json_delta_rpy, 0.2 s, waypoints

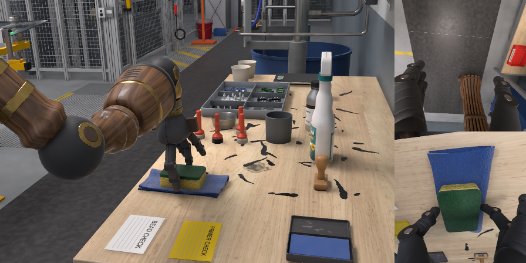R 510 -514 933, 0 -15 -99, 100 -2 0, 80, tips 0 -50 145, 23 102 129, 0 48 146, -23 102 129. L 700 238 1089, 0 0 -100, 0 -100 0, 126, tips 0 76 145, 23 -74 147, 0 -74 147, -23 -74 147. Camera -415 -804 1378, 91 25 -33, 25 -97 -4

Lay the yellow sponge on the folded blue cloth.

{"right": {"position": {"x": 0.9, "y": -0.8, "z": -0.2}, "grip": 0.63, "thumb": {"thumb_x": 0.0, "thumb_y": 0.1, "thumb_z": 0.1}, "index": {"index_x": 0.0, "index_y": 0.1, "index_z": -0.1}, "middle": {"middle_x": 0.0, "middle_y": 0.4, "middle_z": 0.2}, "ring": {"ring_x": 0.0, "ring_y": 0.1, "ring_z": -0.1}}, "left": {"position": {"x": -0.1, "y": -0.3, "z": 0.0}}}
